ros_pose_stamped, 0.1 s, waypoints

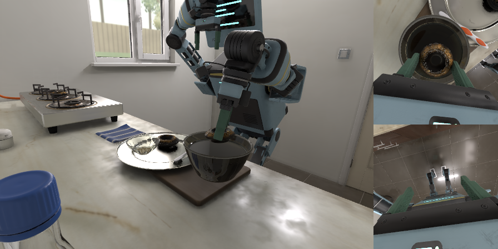R 364 -28 363, 0 0 -100, 0 -100 0, 110. L 727 354 130, 19 -9 -98, -86 -50 -12, 74. Camera 1132 652 299, -66 -69 -29, -73 69 2
right_pose: {position: {x: 0.3641, y: -0.0280, z: 0.3632}, orientation: {x: -1.000, y: 0.001, z: 0.000, w: 0.000}}
right_gripper: {position: 0.1100}
left_pose: {position: {x: 0.7267, y: 0.3543, z: 0.1298}, orientation: {x: -0.859, y: 0.501, z: -0.106, w: 0.007}}
left_gripper: {position: 0.0739}

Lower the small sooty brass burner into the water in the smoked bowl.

left_pose: {position: {x: 0.7310, y: 0.3536, z: 0.1065}, orientation: {x: -0.859, y: 0.501, z: -0.106, w: 0.007}}
left_gripper: {position: 0.0642}
